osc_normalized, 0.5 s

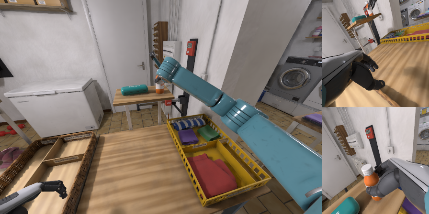R 707 -164 436, 74 36 -56, 44 -90 0, 39, tips 15 21 124, 21 75 125, 4 75 125. L 355 283 162, -2 -39 -92, -84 51 -19, 41, tips 15 -19 125, 21 -75 125, 4 -75 125. Base. Head -14 32. Camera 144 -22 619, 83 -21 -52, -25 -97 0

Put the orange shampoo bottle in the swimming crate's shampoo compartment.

[-0.020, -0.012, 0.105, 0.000, 0.000, 0.000, 0.50, 0.000, 0.000, 0.000, 0.000, 0.000, 0.000, 0.000, 0.000, 0.000, 0.000, 0.000, 0.000, 0.000, 0.000, 0.000, 0.15, 0.000, 0.000, 0.000, 0.000, 0.000, 0.000, 0.000, 0.000, 0.000, 0.000, 0.000, 0.000, 0.000, 0.000]
